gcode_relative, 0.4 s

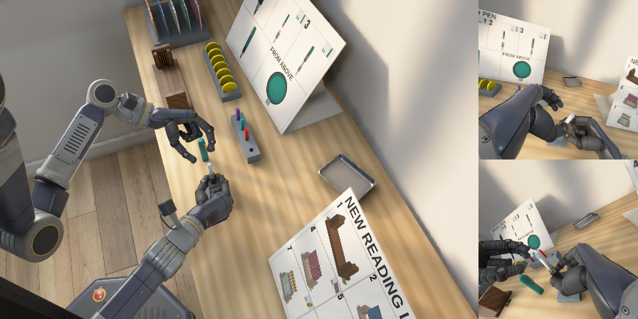R 403 270 848, -7 94 -34, 100 7 0, 3, tips 16 34 124, 16 58 125, 6 45 62, -10 43 56, -22 42 51. L 386 297 927, 43 -63 -64, -82 -57 0, 32, tips 15 -23 124, 23 -70 125, 6 -70 126, -10 -40 66, -21 -39 60. Base. Camera 484 -205 1666, -1 54 -84, 100 -7 -6

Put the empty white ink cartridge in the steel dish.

T1 G91 G1 X0.0 Y0.0 Z0.0 A0.0 B0.0 C0.0 S0.0
T2 G91 G1 X2.7 Y-5.8 Z-3.8 A0.0 B0.0 C0.0 S31.8
